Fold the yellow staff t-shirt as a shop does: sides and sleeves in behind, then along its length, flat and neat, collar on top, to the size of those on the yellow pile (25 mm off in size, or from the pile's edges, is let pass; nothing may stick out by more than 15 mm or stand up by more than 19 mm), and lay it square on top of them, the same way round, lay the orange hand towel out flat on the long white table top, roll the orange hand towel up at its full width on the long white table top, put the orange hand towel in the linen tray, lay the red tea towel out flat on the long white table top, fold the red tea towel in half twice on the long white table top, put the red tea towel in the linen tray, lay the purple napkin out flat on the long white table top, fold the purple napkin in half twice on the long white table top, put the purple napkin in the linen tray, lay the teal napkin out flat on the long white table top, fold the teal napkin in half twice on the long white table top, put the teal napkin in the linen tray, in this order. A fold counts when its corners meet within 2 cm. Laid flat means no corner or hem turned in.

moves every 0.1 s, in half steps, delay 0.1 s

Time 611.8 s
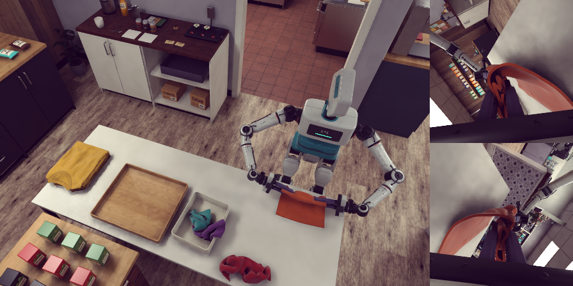C550 R623912485591521464530407522016e555873580 L655912472409520536506593464016e772881495

R498500492534508485500 L500500492534492487500
R496500492534508485500 L498500492536492485500
R496500492534508487500 L498500492536492485500
R496500494534508487500 L498500492534492487500
R496500494536508487500 L498500492534492487500
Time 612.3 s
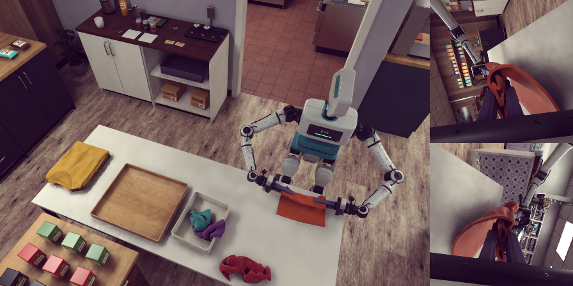C550 R622912483591520465518402489016e555872578 L654912470409520536520598496015e770879493

R496500492534508487500 L498500492534492485500
R496500494534508487500 L500500492534492485500
R496500494534510487500e498486492 L500500492534492487504
R494500494534510487500 L500500492534492487500e498488492
R494500494534508487500 L500500492536492485500
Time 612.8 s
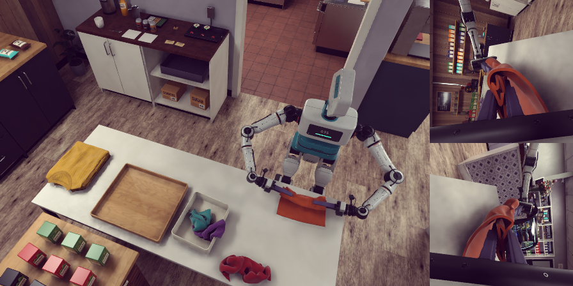C550 R621912481591520464503410457015e555870575 L654912469409520536531591528015e769878492

R494500494536508487500 L500498492536492485500
R494500494536508487500 L500500492534492485500
R496500494534508487500 L500502492534492485500
R494500492534510487500 L500500492534492485500
R494502492534510487500 L500500492534492487500
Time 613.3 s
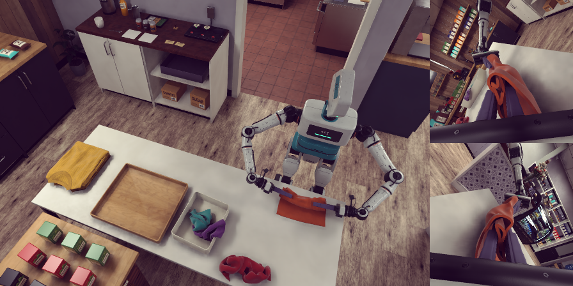C550 R621912480591520465489429431015e556868573 L653912467409520536539572558015e767875490

R494502494534508487500 L500502492534492487500
R494500494536508487500 L500500492534492485500
R494500492536508487500 L502500492534492485500
R494500494534508487500 L502500492534492485500
R494502494534508487500 L500500490534492487500
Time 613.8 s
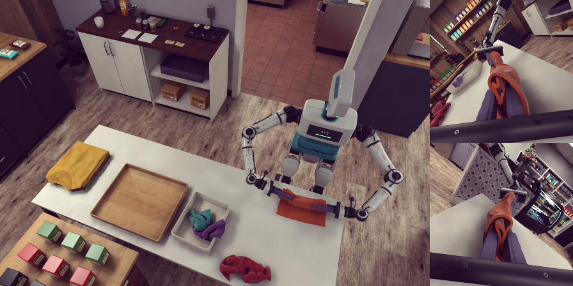C550 R620912478591520465476457413015e557867570 L652912465409520536541544580015e765873489

R494502494534510487500e502486490 L500500492534492487500
R494500492534510487500e504484490 L500500492534492485500
R494500494536508489500e504490492 L500500492534492485500
R494502494536508487500e504494492 L500500492534492485500
R496502494534508487500 L500500492534492485500
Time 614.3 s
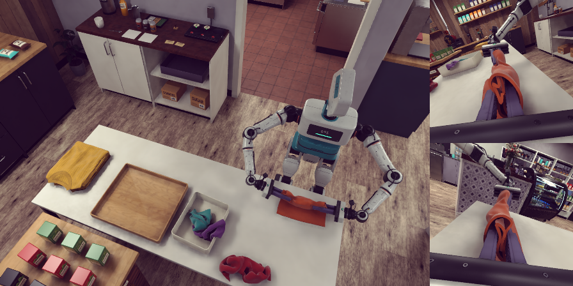C550 R619912476591520464465490407015e558864567 L652912464409520536538511592015e762871487

R496500494534508487500 L500498490534492487500
R494502494536508487500 L500500492534492487500
R494502494536508487500 L500502492534492485500
R496502494534508487500 L500500492534492485500
R496500494534508487500 L500498492534492487500
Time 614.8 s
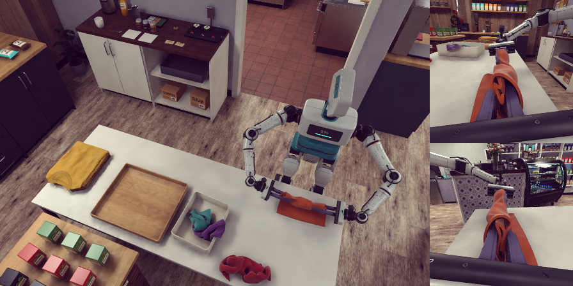C550 R618912474591520464459524412015e559863564 L651912462409521536531476592015e760869486

R496500494534508487500 L500500492534492487500
R496502494536506487500 L500500492534492485500
R496502496536506487500 L498500492534492485500
R496500496534508487500 L498500492534492487500
R496500494534508487500 L500500492534492487500
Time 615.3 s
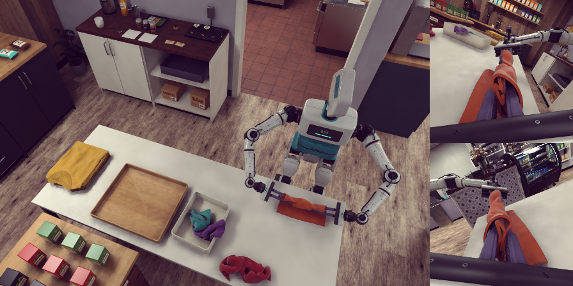C550 R618912472591520464459556428015e561862562 L650911460409521536519445581015e757868485

R496500494536508487500 L500500492534492487500
R496500494536508487500 L498500492534492485500
R496500494534508487500 L498500492534492485500
R496500494534508487500 L500498492534492487500
R496502494534508487500e508490486 L500500492534492487500
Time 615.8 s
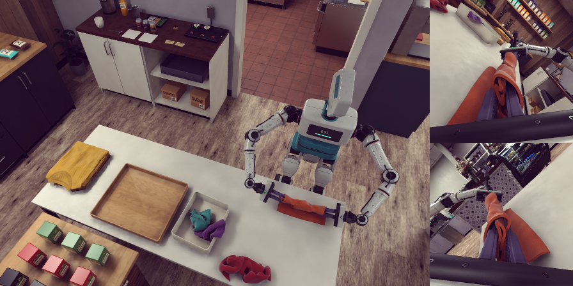C550 R617912470591521463463580453015e562861560 L649911458409521536505420560015e755867484

R498500494534506487500 L498500494534492487500
R496500494534506487500 L498500494534492487500
R496500496532506487500 L498500492532492487500
R498500498522506492500 L500500494520496492500
hold
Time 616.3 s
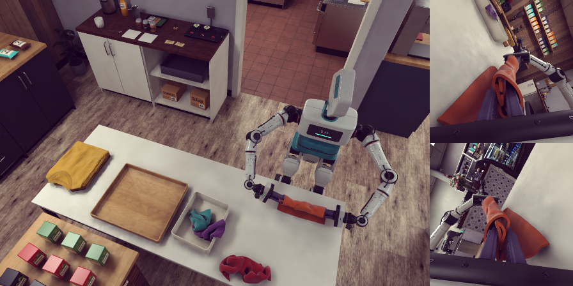C550 R616912469591521464471594482015e564860557 L648911456409521535491406533015e752866484

hold
L500500500
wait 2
R500500500
L502500500502498498500
R500502502510502498500 L502502500510496494500
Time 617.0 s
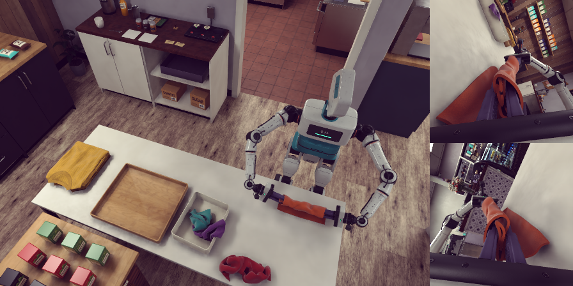C550 R616912468591521463471594483015e564860557 L648911456409521535491406532015e752866484

R500504504520504496500 L502504502516496492500e498488498
R500506504522504494500 L502506504520496490500
R500508504522504494500 L502506504520496490500
R500508504524504494500 L502506502520494490500
R502506504522506496500 L502506504520494488500
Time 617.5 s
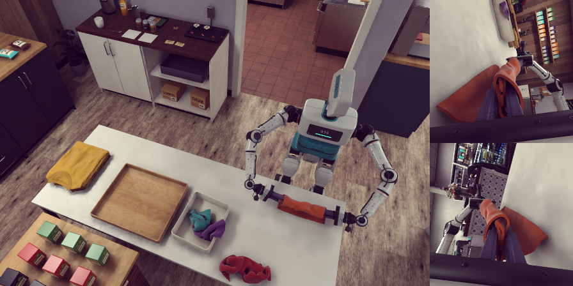C550 R616913469590524464476597503015e564858557 L649912457409523535481403515014e752863483

R502510508520506502500 L504510506514494486500
R502514510518504508500 L504514508508496484500
R502514510518502510500 L504516510506496482500
R504518512518504510500 L506518510506496480500
R504518512516504510500 L506516510506496480500
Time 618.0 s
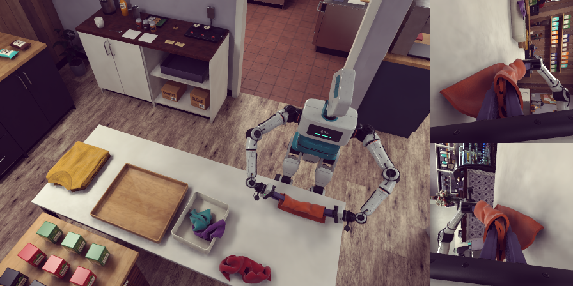C550 R618917472587535465471593521015e563853558 L649916459412534534465406505014e754858483

R502516510516504512500 L506516510506496482500
R502516510512502512500 L504518510502498482500
R504516510508500512500 L504516510498500484500
R504516510508500512500 L504516510496500486500
R502516510508500514500 L504516508496498486500
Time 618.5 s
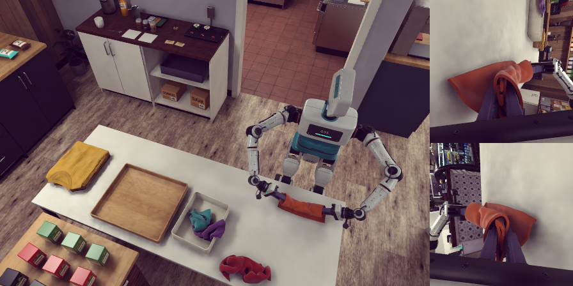C550 R619922474582547467462587530015e563847558 L650920462418547532452412504014e754853483

R502516510506500514500 L504516508496498486500
R502516510506500512500 L504516510496500486500
R500510506504502508500
R500504502
hold
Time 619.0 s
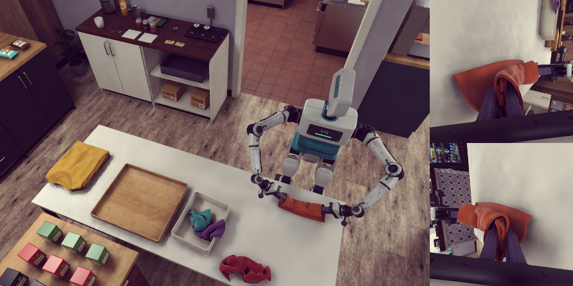C550 R619925476578555468456583534015e564843557 L651923463422554531445417506014e753849483

hold
L500500500498502500515
L500500500496502500507
L502500500494502500500
L504498498494504502500
L510498496
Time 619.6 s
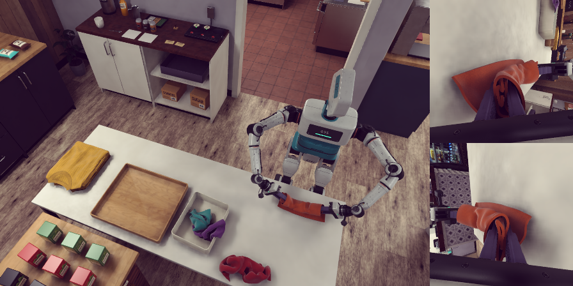C550 R619925476578555469455583534015e564843557 L651923463422555530445417510029e754849483

L516500494
L522500492
L524500490
L524500490
L526500488
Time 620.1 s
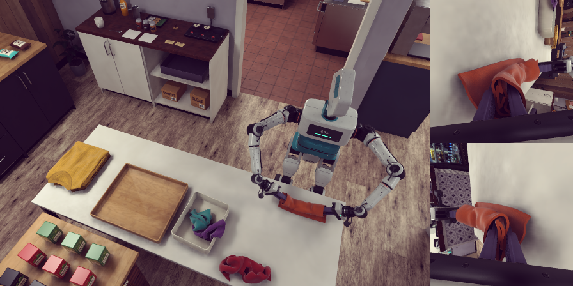C550 R619925476578554468456583534015e564843557 L656923462422554531446416511022e756849484

L526500488
L526500490
L524500492
L522500490
L516502492
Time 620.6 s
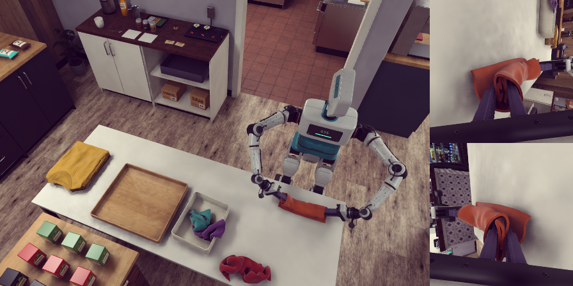C550 R619925476578554469456583534015e564843557 L662923459422554531446416511022e759849485

hold
hold
L500500502500500500490
L500500502500500500490
L500500500500500500490
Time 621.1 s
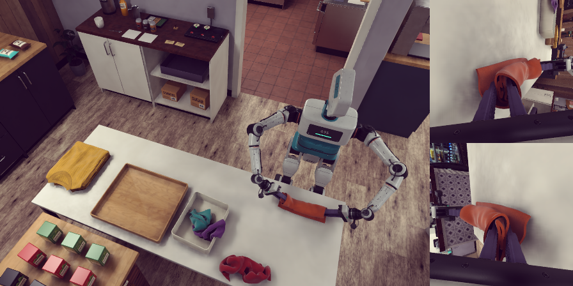C550 R619925476578555469455583534015e564843557 L663923459422554531446416511022e760850485

hold
hold
hold
L502500498500500498492
L502502498
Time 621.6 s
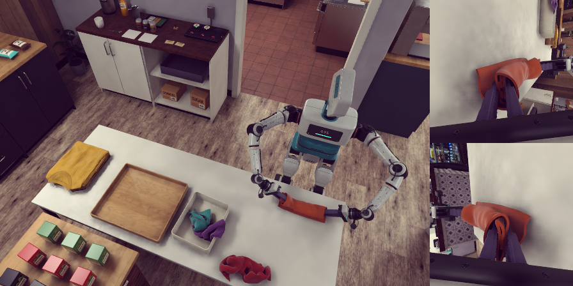C550 R619925476578555469456583534015e564843557 L663923459422555531446417511013e759850485

hold
hold
L500500500
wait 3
R498500500500498502515
R498498500500498502507
hold
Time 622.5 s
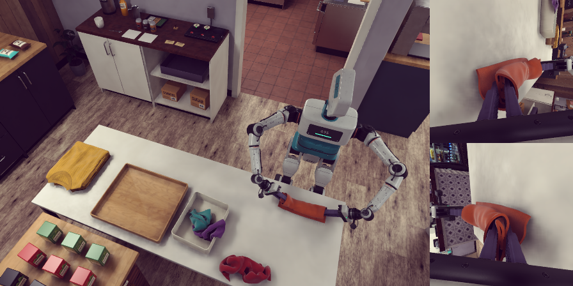C550 R619925476578555469455583533015e564843557 L663923459422555531446417511013e759850485

R498498502498498500500
R488500506
R478500508500500500500
R472500510
R470500510e486508518
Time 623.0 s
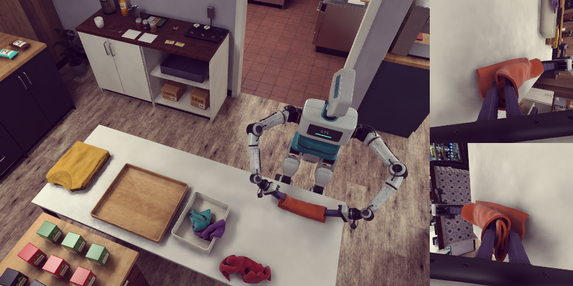C550 R616925477578555469454583533023e563843559 L663923459422555531446417511013e759850485

R470500510
R470500510
R470500510
R470500510e490506516
R474498512e488510518
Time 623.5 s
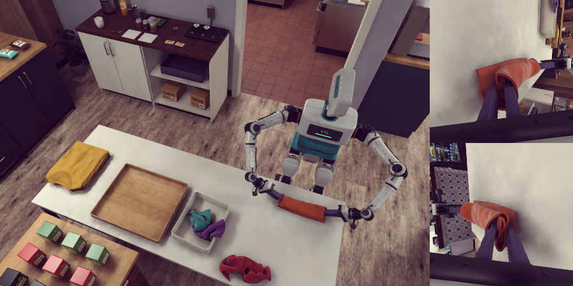C550 R608925480578555469454583533022e560845563 L663923459422555531446417511012e759850485

R476498510e490508516
R476496508e492504512
R478496508
R478498508
R476498510
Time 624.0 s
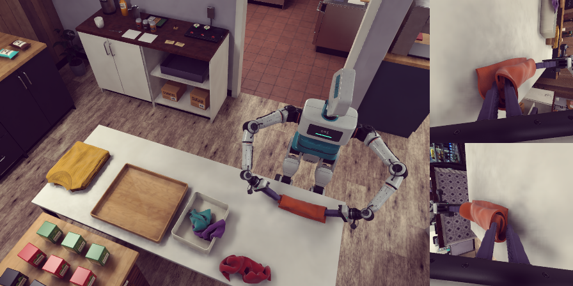C550 R602924483578555469454583533022e558847566 L663923458422555531446417511012e759849485

R476496510
R478496508
R488498504
R496500502
hold
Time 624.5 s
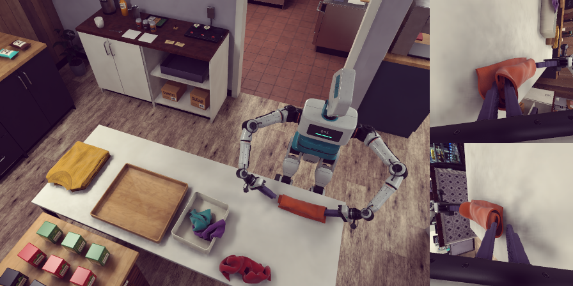C550 R597923485578555469454583533022e557847568 L663923459422555531446417511012e759849485

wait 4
R502498498
hold
hold
hold
R498500500 L500500500500500500514
L500500500500500500509
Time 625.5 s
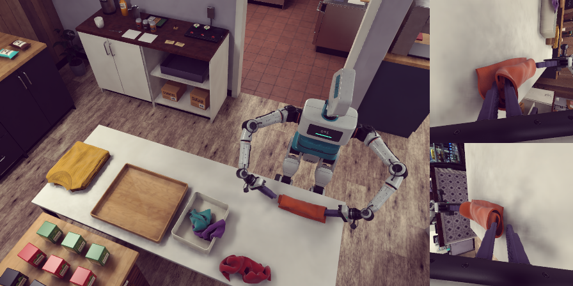C550 R597923485578555469454583533022e557847568 L663923459422555531446417511012e759849485

R496498502
R496496502 L502498500
R496492502498498502500 L512498496
R496488502496496502500 L522500492
R496486502494496502500 L526500490
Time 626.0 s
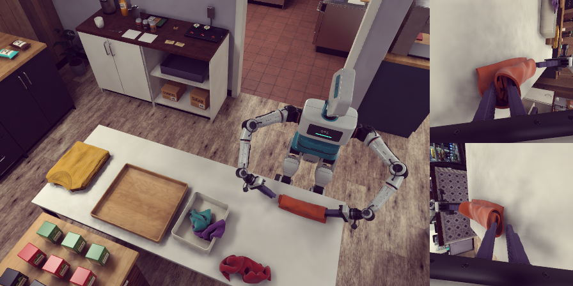C550 R596921485578555469453583531022e557846569 L665923458422555531446417511022e760849485

R496486500494496502500 L524498490
R496486500494496502500 L524498490
R496486502494496502500 L524498490
R496486502494496502500 L524500490
R496484502494496502500 L526500492
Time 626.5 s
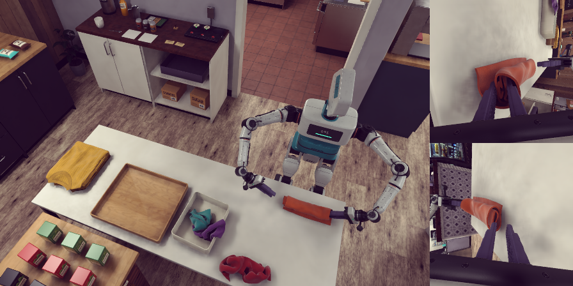C550 R594917486578555469450583524022e556844570 L672923455422555531446417511022e763850486

R496484502494496502500 L526500490
R498486502496496502500 L524496492
R498492500 L518486494494504502500
L516476494488508504500
R500500500498500500500 L514470494488508506500
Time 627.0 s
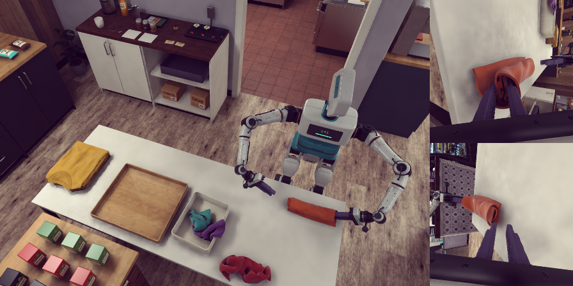C550 R594914486578555469449583520022e556843571 L678920453422555530447416516022e767849487

L514472494488508504500
R500500500500500500500 L514472496486510504500
L512472496488510506500
L508484498
L502496500498502500500
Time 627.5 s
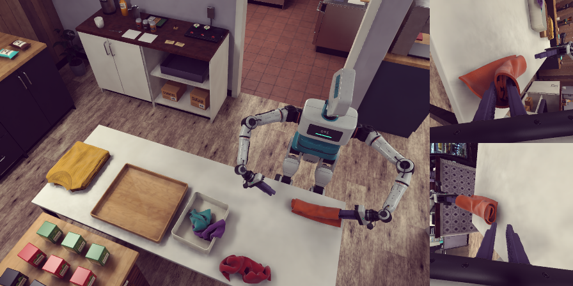C550 R594914486578555469449583520022e556843572 L681913451422554531453416528022e769847488

L500500500
hold
hold
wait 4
R502500500494500502504 L500506500502498500500
R506500498488502502500 L498512502
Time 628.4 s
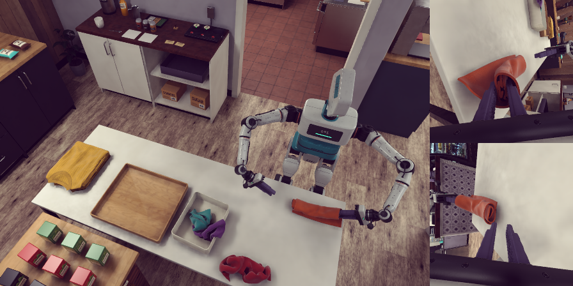C550 R594915486577555468448583518022e556843572 L681914451422555531452417528022e769847488

R508496498484502502500 L498516502504496498500
R506496498484502504500 L498516502504496498500
R506496498484502504500 L498516500504498498500
R506498498486502504500 L498514500504498498500
R504498498486502504500 L498514500504496498500
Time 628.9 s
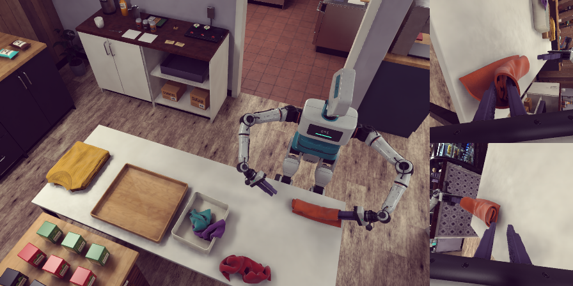C550 R596914485575553459445583507026e553843579 L681918452422555531450417524022e768848488

R506496498484500504500 L498514500504496498500
R506498498484500502500 L498514502504498500500
R506498498486502502503 L498514500504498500500
R504498498486502504500 L498514500504496498500
R506496498484502504506 L498514502504496498500
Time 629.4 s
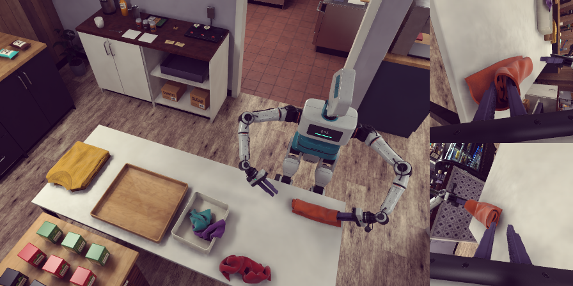C550 R597913484572549451442582496026e551845584 L680922452422555530449416519022e767850487

R510498498480504506500
R512496496476506508503
R512496496476506508500
R512496496476506508503 L500500500
R512496496474506510500
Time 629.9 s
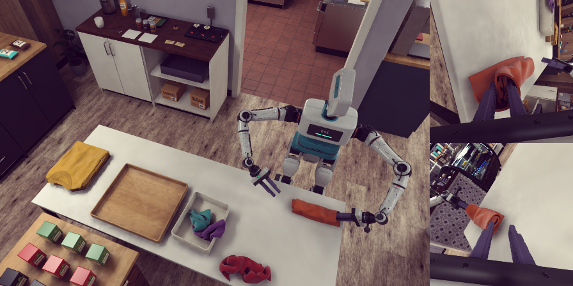C550 R600912483566542438436575482037e549849592 L680923452422555530448416518022e767851487

R512494496474506510503
R514494494474510512500
R518494494472512514504
R520492494470512516500
R518494494472514518504
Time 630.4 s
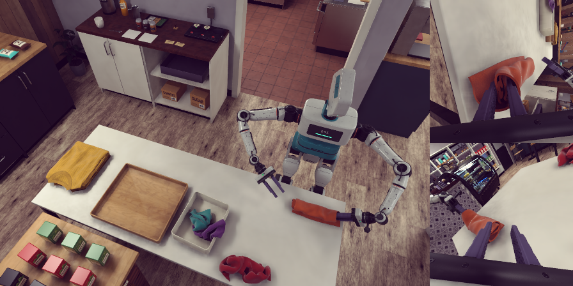C550 R605911482555532423425559471044e549858600 L680923452422555530448416518022e767851487

R516494494476514518500
R518494496480514518503
R518496494482514518500
R518496494484514520504
R516494492486516520500
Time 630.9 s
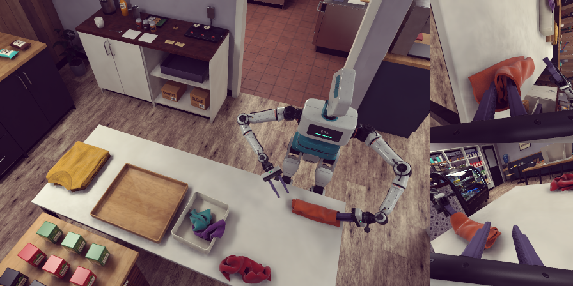C550 R610910480538526411412538473055e552875606 L680923452422555530448416518022e767851487

R516492492490516520503e510540492
R518494492492516520500e508528482 Le494496498
R520492492494514520504e510528476
R518494494498514520500e509522470
R518498494502512520504
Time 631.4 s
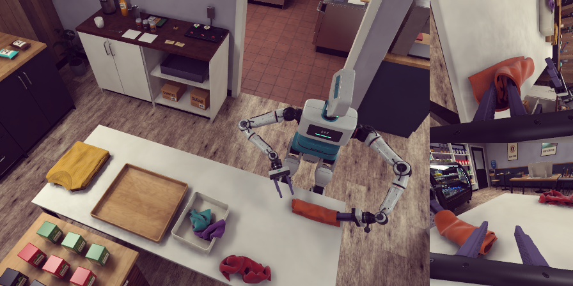C550 R614908478520526406403518485062e554884601 L680923452422555530448416518022e767850487

R518498494504512520500
R518500494506510520503
R520498494510508520500
R518500494512506520504
R518500494514504520500
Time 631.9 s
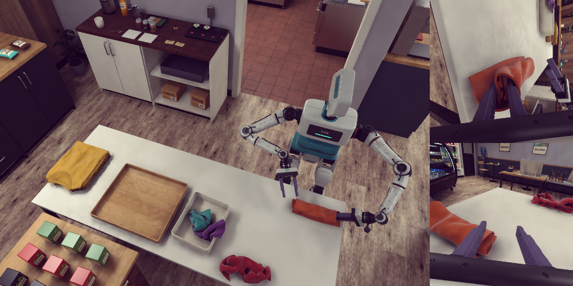C550 R619908476506535407400500494073e557887587 L680923452422555530448416518022e767850487

R518500492516504520504
R520500492518502520500
R518502492520498520503
R518502494522496520500
R518500494524496518504
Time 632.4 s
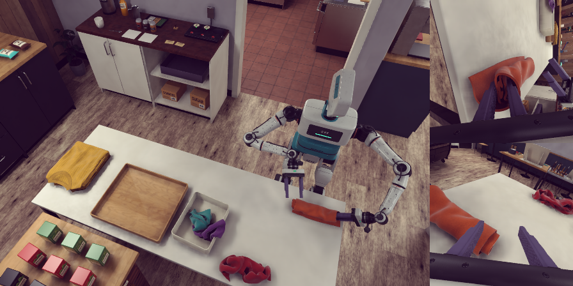C550 R624908474497552414402482492080e562884571 L680923452422555530448416518022e767850487

R520500494524492518500
R518502494526488516504e515460450
R518504494528486516500
R518500494526484516500
R518500494524484512500
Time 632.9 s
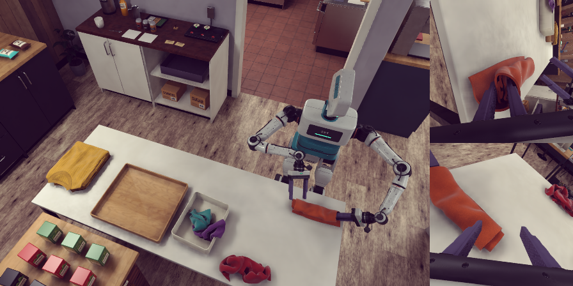C550 R629908472497571429408471475088e567874557 L680923452422555530448416518022e767850487

R514502496520484508504
R512502496520482508500
R512502496520482508503
R512502496518484508500
R512502496518484508500
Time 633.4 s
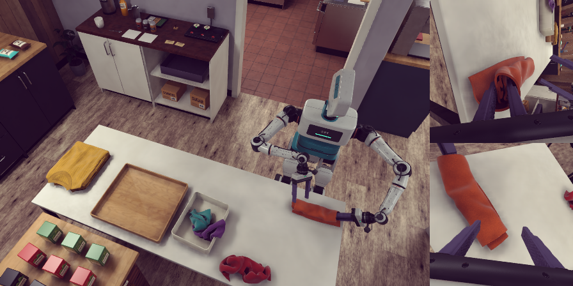C550 R633909471501583444416471455095e571868550 L680923452422555530448416518022e767850487

R512500496518480506500
R512502496518476504505
R510504494518476504500
R512504494518476504500
R514502496518476504500
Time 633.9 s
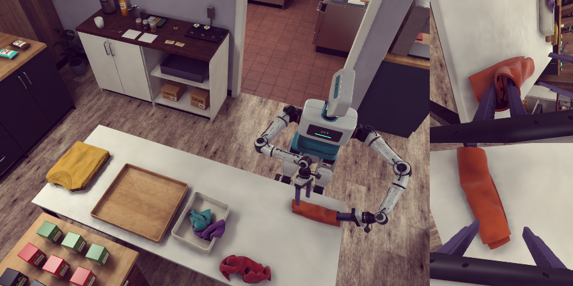C550 R636910470507592461429477433100e576864544 L680923452422555530448416518022e767850487

R512500496518476504504
R512502496518476502500
R512502496518472502503
R512502496516470500500
R512504496516470500500
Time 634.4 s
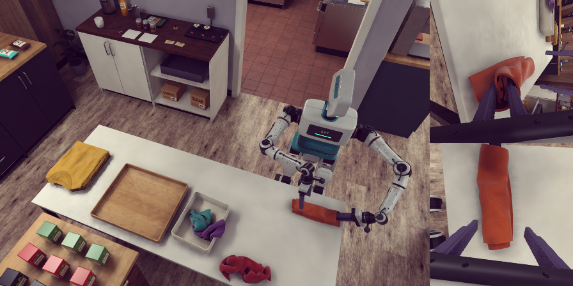C550 R640910469514597480449490414107e584862538 L680923452422555530448416518022e767850487

R512504496516472500500
R512502496516472500500
R506502498510482500500
R502500498502494500505
R500500500
